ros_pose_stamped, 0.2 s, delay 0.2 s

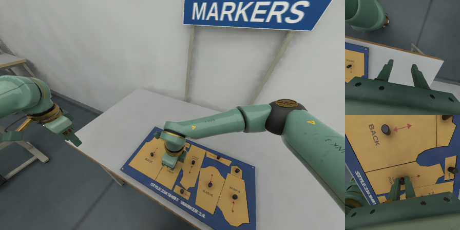R 393 -3 28, 0 0 -100, 90 -44 0, 13. L 423 381 157, 0 0 -100, 44 90 0, 49. Base. Camera 172 1 523, 73 1 -68, 1 -100 0
right_pose: {position: {x: 0.3925, y: -0.0034, z: 0.0284}, orientation: {x: -0.848, y: -0.530, z: 0.000, w: 0.001}}
right_gripper: {position: 0.0128}
left_pose: {position: {x: 0.4227, y: 0.3814, z: 0.1567}, orientation: {x: -0.224, y: -0.975, z: 0.000, w: 0.000}}
left_gripper: {position: 0.0487}
base: {forward: 0.0000, left: 0.0000, turn_left: 0.000}

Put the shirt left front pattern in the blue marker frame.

right_pose: {position: {x: 0.3930, y: -0.0032, z: 0.0280}, orientation: {x: -0.848, y: -0.530, z: -0.001, w: 0.001}}
right_gripper: {position: 0.0238}
left_pose: {position: {x: 0.4227, y: 0.3812, z: 0.1568}, orientation: {x: -0.224, y: -0.975, z: 0.000, w: 0.000}}
